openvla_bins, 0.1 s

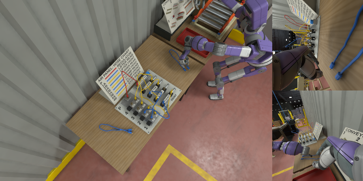R 540 -699 1621, 23 90 38, -95 29 -11, 14, tips 15 27 124, 15 67 125, 7 44 74, -10 40 66. L 446 -225 1729, 39 85 35, 86 -48 20, 13, tips 15 -27 124, 15 -67 126, 6 -43 74, -10 -40 66. Base. Camera 2370, -2 -43 -90

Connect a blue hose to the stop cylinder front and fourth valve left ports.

128 128 128 128 128 128 36 128 128 128 128 128 128 128 128 128 128 128 128 128 129 131 128 128 128 36 128 128 128 128 128 128 128 128 128 128 128 128 128 128 128
